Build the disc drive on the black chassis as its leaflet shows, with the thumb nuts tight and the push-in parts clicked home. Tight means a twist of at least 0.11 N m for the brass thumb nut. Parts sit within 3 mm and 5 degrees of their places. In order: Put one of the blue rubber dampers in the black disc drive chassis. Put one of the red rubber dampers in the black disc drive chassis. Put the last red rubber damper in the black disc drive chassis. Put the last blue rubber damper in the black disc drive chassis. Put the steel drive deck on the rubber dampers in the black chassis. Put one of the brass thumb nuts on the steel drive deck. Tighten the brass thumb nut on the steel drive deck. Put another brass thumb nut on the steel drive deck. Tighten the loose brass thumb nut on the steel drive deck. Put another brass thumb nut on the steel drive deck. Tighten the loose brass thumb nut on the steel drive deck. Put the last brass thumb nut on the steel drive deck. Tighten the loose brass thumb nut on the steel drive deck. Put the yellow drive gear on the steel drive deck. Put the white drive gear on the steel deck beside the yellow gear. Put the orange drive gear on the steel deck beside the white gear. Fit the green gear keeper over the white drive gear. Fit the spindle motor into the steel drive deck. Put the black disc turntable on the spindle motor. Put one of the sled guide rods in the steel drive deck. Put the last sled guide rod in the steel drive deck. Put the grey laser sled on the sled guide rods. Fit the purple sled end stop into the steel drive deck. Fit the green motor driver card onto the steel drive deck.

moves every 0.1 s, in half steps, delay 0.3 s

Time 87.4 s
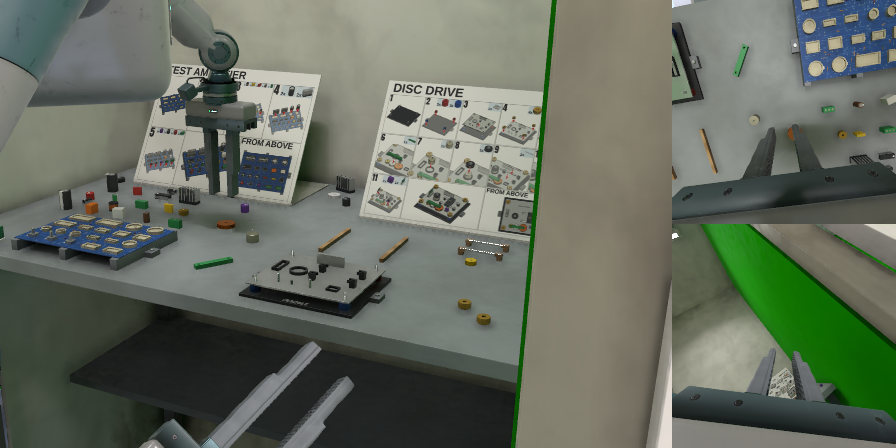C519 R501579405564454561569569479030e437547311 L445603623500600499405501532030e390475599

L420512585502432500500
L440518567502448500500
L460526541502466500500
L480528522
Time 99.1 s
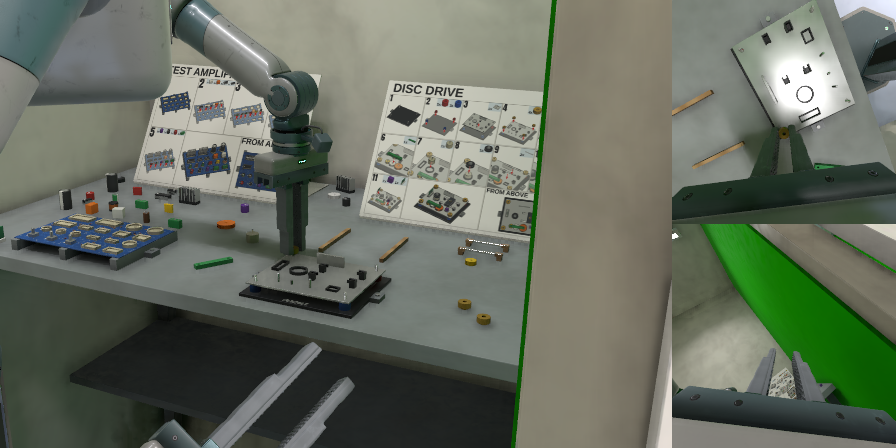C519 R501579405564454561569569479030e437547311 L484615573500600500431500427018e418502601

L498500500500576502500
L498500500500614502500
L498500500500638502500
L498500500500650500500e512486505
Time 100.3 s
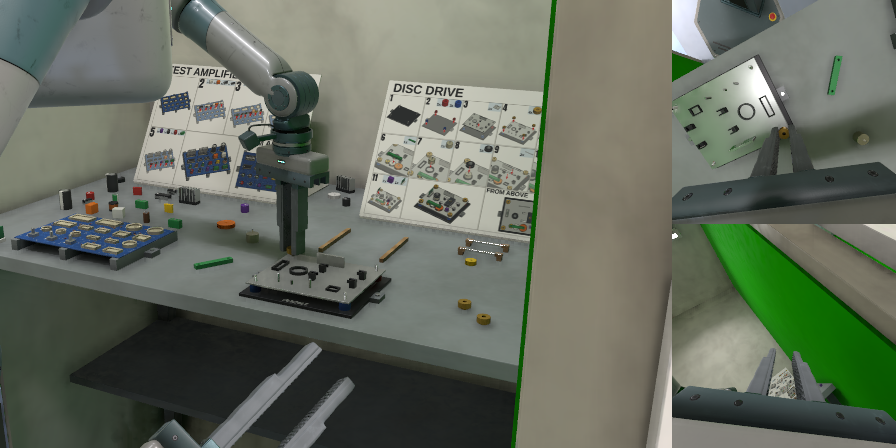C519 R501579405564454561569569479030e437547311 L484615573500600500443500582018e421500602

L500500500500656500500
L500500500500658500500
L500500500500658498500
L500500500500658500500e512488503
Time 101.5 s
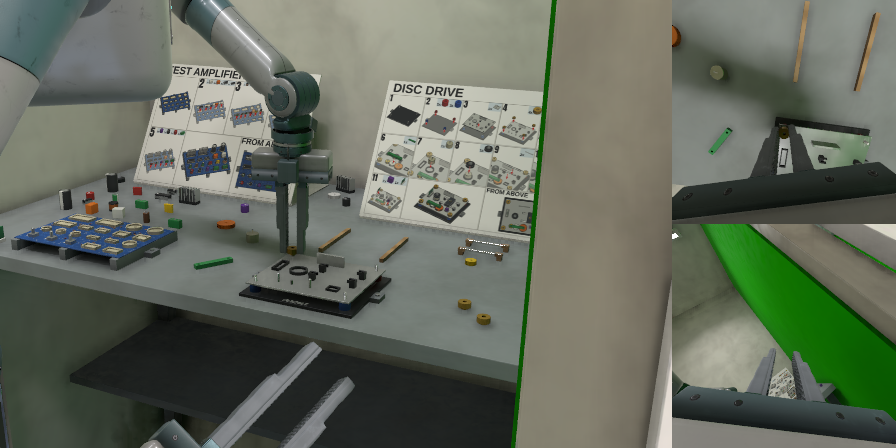C519 R501579405564454561569569479030e437547311 L484615573500600500597501474018e425496603

L498500498500648500500e516488501
L498500498498630500515
L498500498498562500510
L498500498500484500500
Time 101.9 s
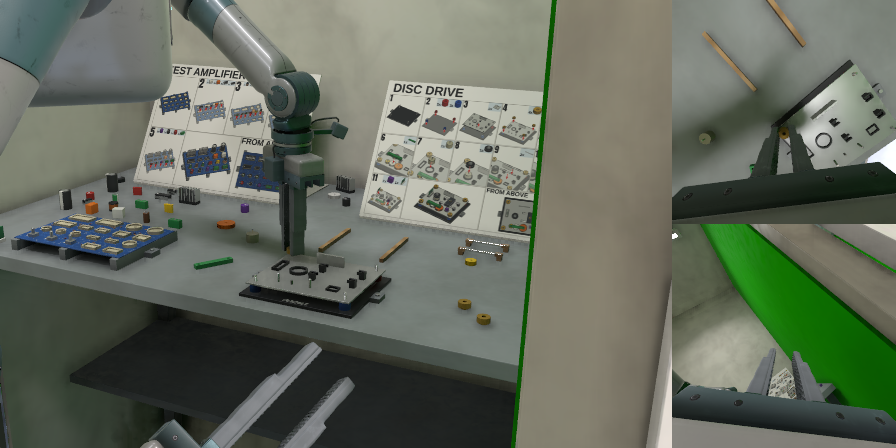C519 R501579405564454561569569479030e437547311 L484615573500600500544501410018e427494604

L500498498500412500500
L498496500500372500500
L498496498500352500500
L498498500500346500500e488508499
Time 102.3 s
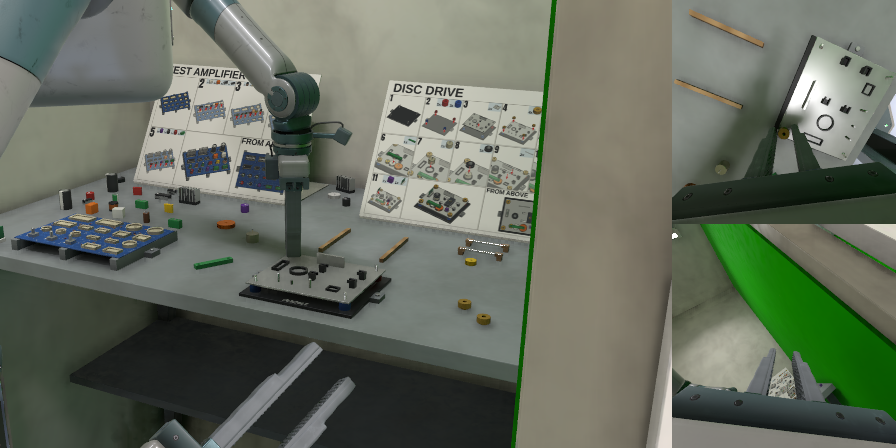C519 R501579405564454561569569479030e437547311 L484616573500600500523500403028e428493604

L498498498502344500500
L498498500502344500500
L500498498502344500500
L498498498500344500500
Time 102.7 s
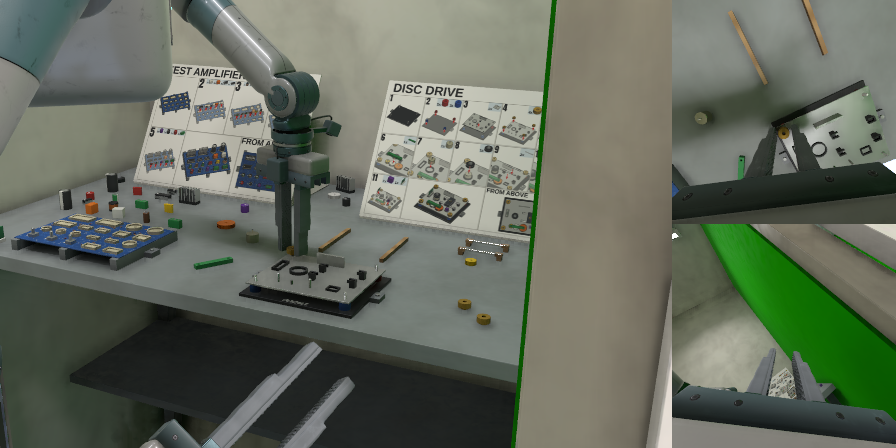C519 R501579405564454561569569479030e437547311 L484616573500600500580500441028e426494604

L498498498500342500500e492510497
L498498498500342500500
L498498498500342500500
L500498498500344500500
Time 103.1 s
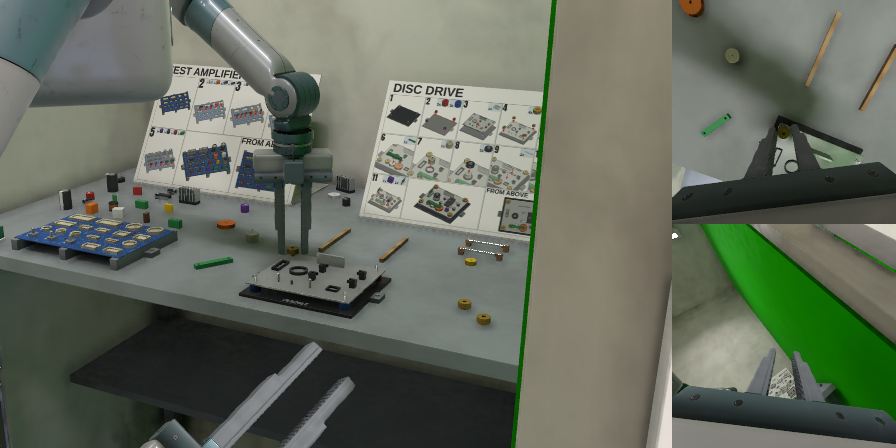C519 R501579405564454561569569479030e437547311 L484616573500600500598500521028e425496603

L498498500500344500500e494508497
L498498500500344500500
L498498500502344500500
L498498498500344500500
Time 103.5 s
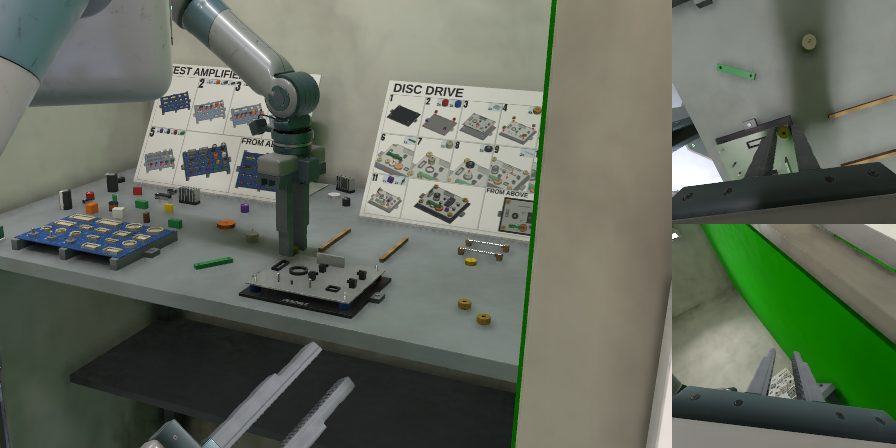C519 R501579405564454561569569479030e437547311 L484616573500600500548500588028e423498603

L498498498500342500500
L498498498500342500500
L500498498500342500500e496508498
L500498498500344500500
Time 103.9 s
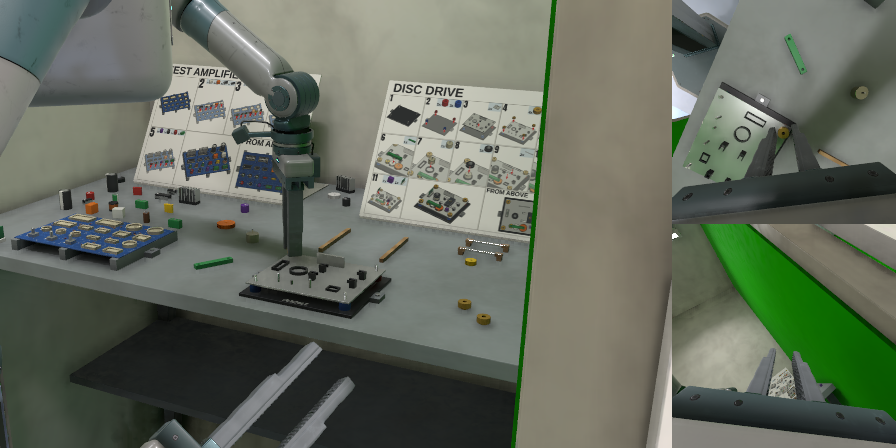C519 R501579405564454561569569479030e437547311 L484616573500600500457500590028e421500602

L500498498500344500500
L498498498500344500500
L498498498500344500500
L498498498502352500500e494508497
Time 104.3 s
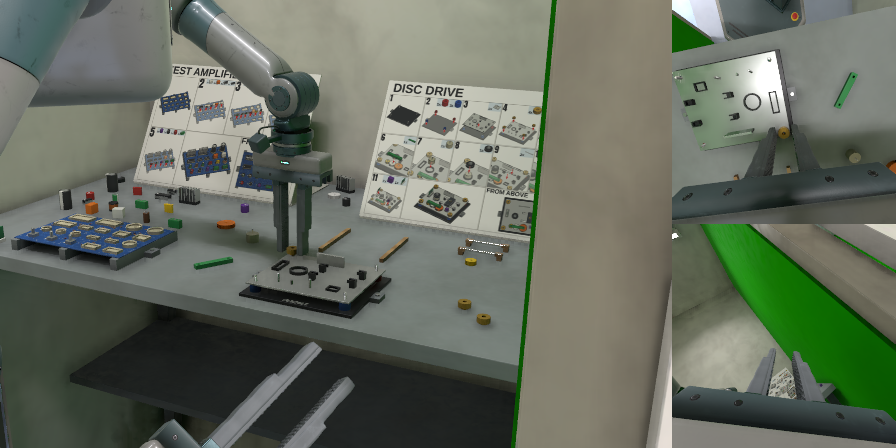C519 R501579405564454561569569479030e437547311 L484616573500600500404500526028e420501602

L498498498502366500472
L500498498502430500500
L500498498500508500500
L500498498500582500500
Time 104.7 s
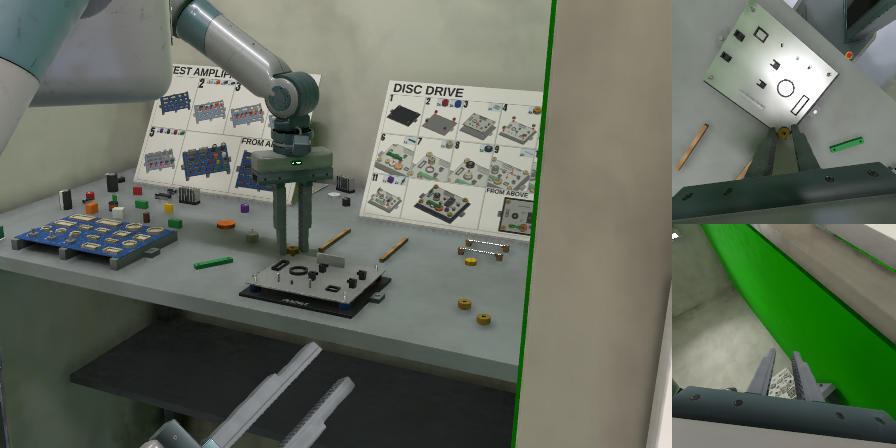C519 R501579405564454561569569479030e437547311 L484616573500600500410500456028e419502602

L500498498500626500500
L500498498500646500500e510486505
L500498498500654500500
L500498498500656500500
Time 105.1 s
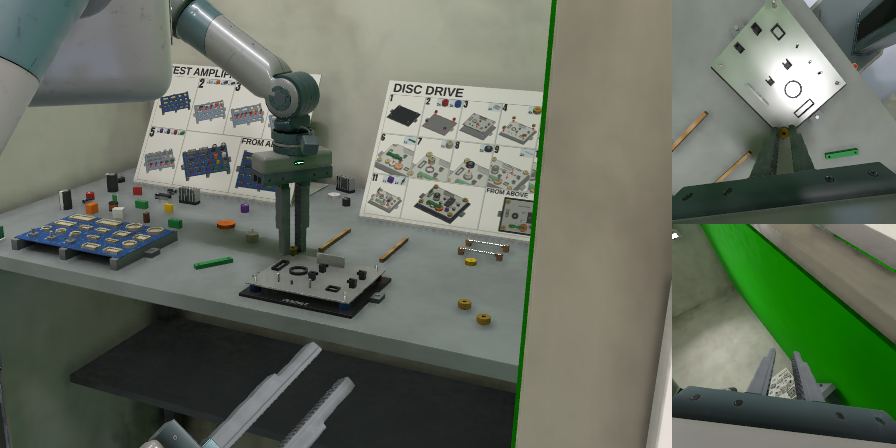C519 R501579405564454561569569479030e437547311 L484616573499600500410500457019e419503602

L500498498500656500500
L498498498500656500500
L498498498500656500500
L498498498500656500500e510488503
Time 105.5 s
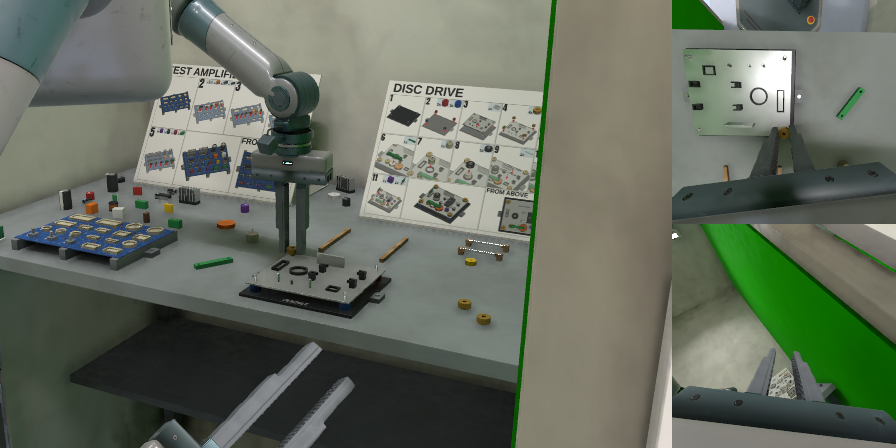C519 R501579405564454561569569479030e437547311 L484616573500600500412500547019e420501602

L498498498500656500500
L498498498500658500500
L498498498500658500500
L498498500500658502500
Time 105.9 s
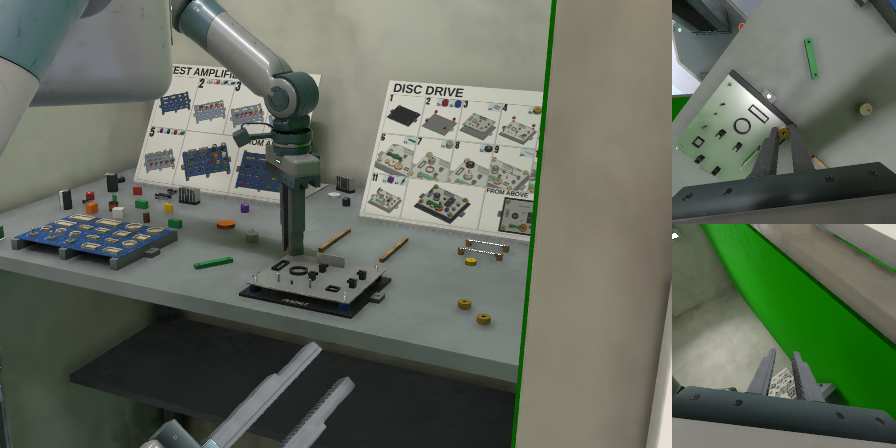C519 R501579405564454561569569479030e437547311 L484616573500600500467500594019e421500602

L498498500500656502500e514488503
L498498500500656500500
L498498500500656500500
L500498500500656500500
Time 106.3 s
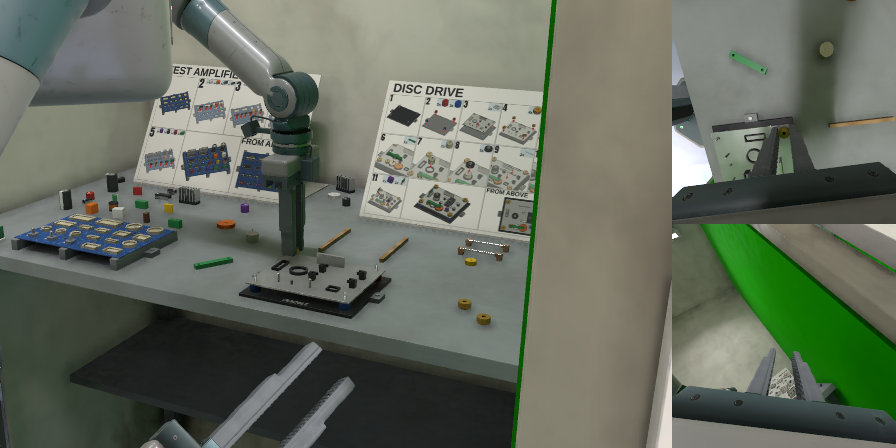C519 R501579405564454561569569479030e437547311 L484616573500600500558500581019e423498603

L500498500500658500500
L500498500500658500500e514486503
L500498500500658500500
L500498500500656500500
